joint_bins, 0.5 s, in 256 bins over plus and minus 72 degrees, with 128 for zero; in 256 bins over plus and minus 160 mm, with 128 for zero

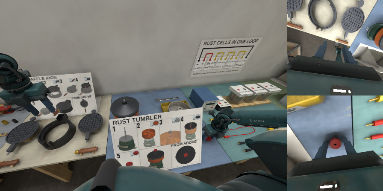R joints 69 85 -114 100 -103 46 27, 296 -480 16, 0 0 -100, -11 -99 0, 50. L joints 115 51 -119 91 -74 80 35, 499 301 286, 1 -1 -100, -1 -100 1, 50. Torso joints 462. Base. Head -16 41. Camera 110 -23 619, 73 -21 -66, -27 -96 0

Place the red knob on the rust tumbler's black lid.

128 128 128 128 128 128 128 115 130 128 125 128 129 127 127 116 128 128 128 128 128 128
